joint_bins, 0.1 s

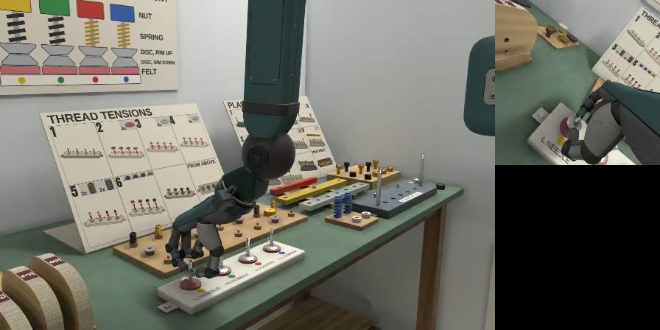R joints -21 65 112 -35 15, 518 203 31, -3 15 -99, 99 17 0, 12, tips 17 27 106, 18 63 108, 7 44 68. Torso joints 794. Camera -17 574 341, 72 -66 -20, -68 -74 0

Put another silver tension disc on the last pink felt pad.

128 129 128 128 128 27 128 128 128 128 128 128 128 128 128 127
